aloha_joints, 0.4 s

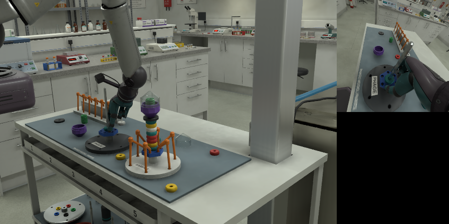R joints 22 62 15 101 52 37 -115, 452 70 83, -30 17 -94, 49 87 0, 29, tips 16 15 125, 15 74 126, 7 44 69, -10 42 62, -22 40 55. Torso joints 900. Base. Camera -201 -950 486, 65 70 -29, 73 -68 -3
[0.383, 1.084, 0.254, 1.766, 0.906, 0.638, -2.014, 0.30, 0.016, 0.015, 0.125, 0.015, 0.074, 0.126, 0.007, 0.044, 0.069, -0.010, 0.042, 0.062, -0.022, 0.040, 0.055, 0.900, 0.000, 0.000, 0.000]

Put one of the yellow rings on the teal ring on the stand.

[0.399, 0.975, 0.177, 1.666, 0.825, 0.821, -1.849, 0.28, 0.015, 0.017, 0.125, 0.016, 0.076, 0.126, 0.007, 0.044, 0.073, -0.010, 0.040, 0.066, -0.021, 0.039, 0.059, 0.900, 0.000, 0.000, 0.000]
